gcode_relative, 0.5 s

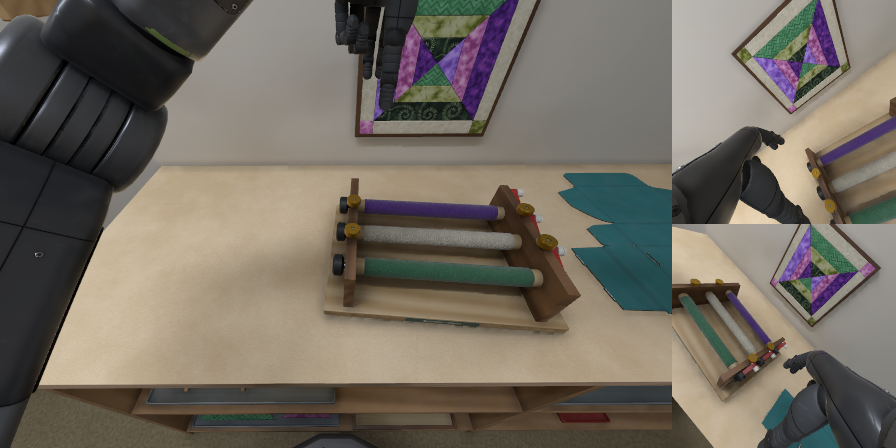R 351 -465 288, -7 1 -100, 96 26 -6, 96, tips 15 -12 123, 23 106 124, 6 106 125, -10 40 66, -21 38 60. L 501 -57 363, 0 0 -100, -100 0 0, 96, tips 15 12 123, 23 -106 124, 6 -106 125, -10 -40 66, -21 -39 59. Base. Head 0 36. Camera 153 -3 460, 71 0 -70, 0 -100 0

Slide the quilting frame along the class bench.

T1 G91 G1 X8.0 Y34.8 Z-54.8 A2.0 B0.1 C31.4 S96.0
T2 G91 G1 X0.3 Y0.0 Z-0.1
